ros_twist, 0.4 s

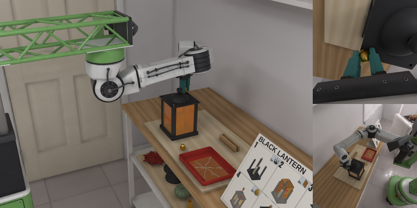R 830 258 212, 0 0 -100, -92 -40 0, 24. Base. Camera -63 -1167 949, 41 80 -44, 89 -46 -1

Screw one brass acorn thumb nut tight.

twist: {linear: {x: -0.001, y: -0.001, z: 0.000}, angular: {x: 0.00, y: 0.00, z: -0.50}}
gripper: {position: 0.000}
cmd_vel: {linear: {x: 0.000, y: 0.000}, angular: {z: 0.000}}
